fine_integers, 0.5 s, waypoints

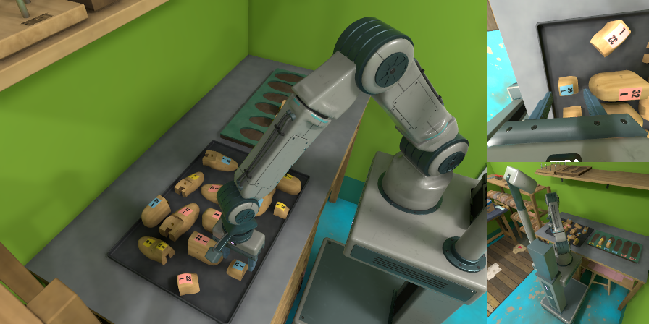R 395 365 57, 0 0 -100, 100 -5 0, 61. Base. Camera 202 727 802, 31 -63 -71, -90 -44 0
39501,36512,5699,-22809,-21600,-32,6063,0,0,0

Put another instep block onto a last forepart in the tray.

39603,36560,4721,-22808,-21603,-27,5263,17,1,0
